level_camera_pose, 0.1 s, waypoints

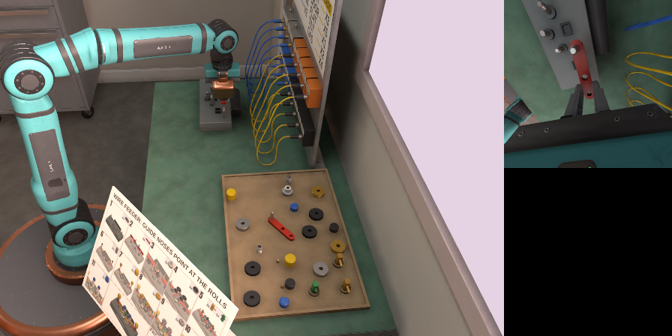R -81 893 1221, 0 100 -1, 100 0 8, 18. Base. Camera 1018, 1 71 70, 100 -2 0
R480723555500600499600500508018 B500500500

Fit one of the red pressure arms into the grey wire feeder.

R480725556500600500600500508000
